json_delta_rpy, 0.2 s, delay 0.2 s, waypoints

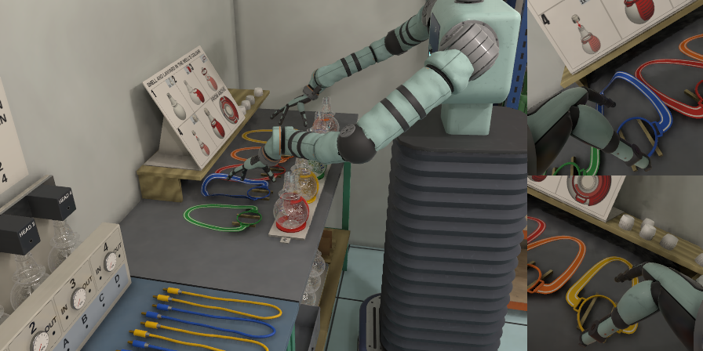R 502 -382 858, 5 40 -91, 99 -16 -1, 81, tips 19 -10 103, 18 88 105, 4 129 86. L 554 72 858, -2 -31 -95, -100 4 1, 81, tips 19 10 104, 17 -87 105, 4 -124 90. Base. Camera 261 1410 1596, 18 -87 -47, -98 -18 -5

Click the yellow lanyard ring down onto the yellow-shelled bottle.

{"right": {"position": {"x": 0.3, "y": -2.0, "z": -28.2}, "thumb": {"thumb_x": -0.1, "thumb_y": -0.1, "thumb_z": 0.5}, "index": {"index_x": -0.1, "index_y": 0.0, "index_z": 0.2}}, "left": {"position": {"x": 0.3, "y": 0.7, "z": -28.3}, "rotation": {"roll": 2.5, "pitch": -0.1, "yaw": -2.7}, "thumb": {"thumb_x": -0.1, "thumb_y": -0.4, "thumb_z": 0.1}, "index": {"index_x": 0.0, "index_y": -1.5, "index_z": -0.1}, "middle": {"middle_x": 0.0, "middle_y": -1.9, "middle_z": -1.7}}, "base": {"forward": 0.1, "left": -0.8, "turn_left": 0.0}}
